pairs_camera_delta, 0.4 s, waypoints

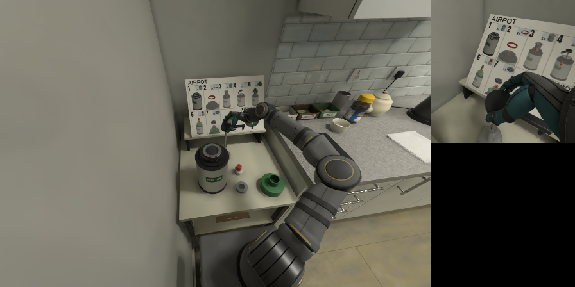R 53 -85 752, -57 65 50, -24 -72 65, 51, tips 13 5 105, 18 68 105, 4 70 105. Base. Camera 1479, 0 -71 -71

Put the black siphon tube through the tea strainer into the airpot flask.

position x=+0 y=-18 z=-18 grip=-14 thumb thumb_x=+0 thumb_y=+13 thumb_z=-1 index index_x=-1 index_y=-10 index_z=-1 middle middle_x=+0 middle_y=-6 middle_z=-1 | base forward=+0 left=+0 turn_left=+0.0
